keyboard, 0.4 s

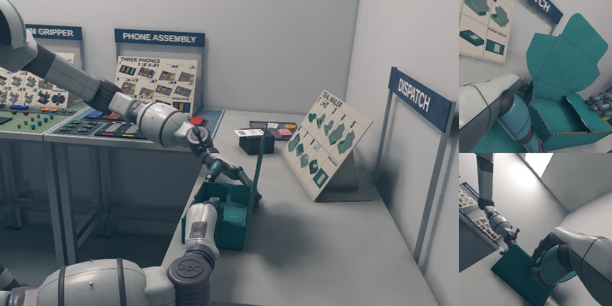R -20 528 887, 27 51 82, -4 -84 54, 14, tips 21 47 151, 30 83 156, 5 80 155. L 6 567 1118, -13 50 -86, -99 -2 14, 119, tips 13 19 149, 31 -160 137, 6 -156 149. Base. Camera 1447, 1 36 93, 100 -4 0

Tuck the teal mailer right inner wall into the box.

R> a2 r20 w1 k9 e2 j3 x14 thumb 0 1 0
